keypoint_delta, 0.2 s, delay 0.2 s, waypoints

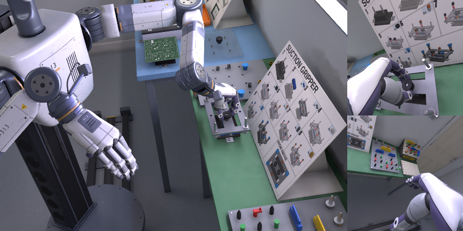R -203 626 605, 0 100 0, 89 0 -45, 96, tips 15 -12 123, 21 106 124, 4 106 125, -13 107 122, -28 104 102. L 94 850 998, 6 100 -1, -84 4 -53, 23, tips 14 -26 125, 24 -64 125, 7 -64 126, -10 -41 62, -21 -40 56. Base. Camera 1754, -6 64 76, 100 10 0

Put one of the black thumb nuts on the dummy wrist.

R500500500t500500500i500500500m500500500r500500500 L503501504494500521498500463t500498500i500501500m500500499r500500501l500500500 B500500500
